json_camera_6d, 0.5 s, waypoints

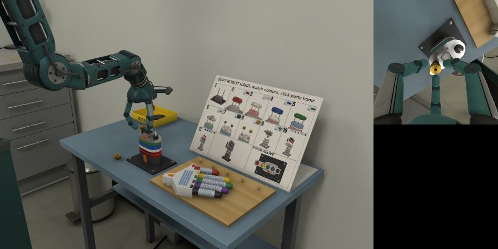R -149 2 1206, 1 93 37, -40 35 -85, 38, tips 0 -28 151, 23 13 151, -24 14 152. Base. Camera 590, -1 -93 -38
{"arm": {"position": [-0.149, 0.002, 1.206], "rotation": [0.916, 0.141, -0.375, -0.400, 0.346, -0.849], "gripper": 0.038, "thumb": [0.000, -0.028, 0.151], "index": [0.023, 0.013, 0.151], "middle": [-0.024, 0.014, 0.152]}, "base": [0.000, 0.000, 0.000]}

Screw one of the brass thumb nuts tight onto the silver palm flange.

{"arm": {"position": [-0.149, 0.002, 1.205], "rotation": [0.993, -0.048, 0.108, 0.118, 0.368, -0.922], "gripper": 0.042, "thumb": [0.000, -0.029, 0.152], "index": [0.025, 0.014, 0.152], "middle": [-0.025, 0.015, 0.153]}, "base": [0.000, 0.000, 0.000]}
